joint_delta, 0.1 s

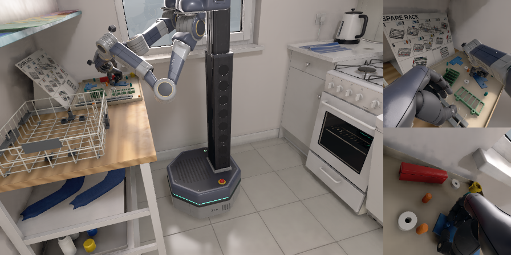R joints -34 72 100 68 -115 -71 93, 489 -331 825, 1 -1 -100, -46 -89 0, 9, tips 18 30 106, 18 64 107, 6 44 75, -10 40 66, -22 39 60. L joints 37 46 -50 101 77 -80 26, 452 18 1033, -35 -61 -71, -86 51 0, 21, tips 15 -29 124, 21 -65 125, 4 -65 125, -12 -65 122, -27 -67 109. Torso joints 579. Base. Camera 340 1257 1328, -19 -85 -50, -97 25 -6

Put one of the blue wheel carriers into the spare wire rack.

R501499501497501500500493t500505500i500496501m500500500r500500500l500500500 L499501500499500500500501t500500500i500501500m500500500r500500500l500500500 B500500500
